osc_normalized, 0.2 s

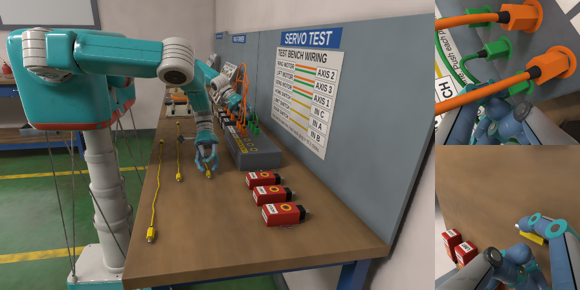R 438 -208 861, 7 -69 -72, 65 58 -49, 0, tips 0 26 78, 25 0 124, 0 25 124, 16 0 92. L 624 122 927, 57 -47 -67, -81 -24 -53, 0, tips 0 -25 78, 9 0 123, 0 -13 123, 15 0 92. Base. Camera 426 -950 1256, 5 92 -39, 100 -5 0

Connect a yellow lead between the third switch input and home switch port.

[0.000, 0.000, 0.000, 0.000, 0.000, 0.000, 1.00, 0.000, 0.000, 0.000, 0.000, 0.000, 0.000, 0.000, 0.000, 0.000, 0.000, 0.000, 0.000, 0.005, 0.003, -0.004, 0.000, 0.000, 0.000, 1.00, 0.000, 0.000, 0.000, 0.000, 0.000, 0.000, 0.000, 0.000, 0.000, 0.000, 0.000, 0.000, 0.000, 0.000, 0.000]
